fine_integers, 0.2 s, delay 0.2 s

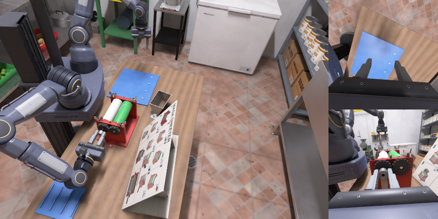R 205 -363 115, 32 95 0, 95 -32 0, 23. L 400 217 215, 0 0 -100, 100 0 0, 60. Base. Camera 377 -960 933, 12 67 -73, 99 -9 8
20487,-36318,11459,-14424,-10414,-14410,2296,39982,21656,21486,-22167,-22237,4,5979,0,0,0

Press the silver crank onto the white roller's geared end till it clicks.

20673,-35793,11494,-14426,-10414,-14417,1006,39986,21655,21484,-22178,-22248,2,5979,7,4,0
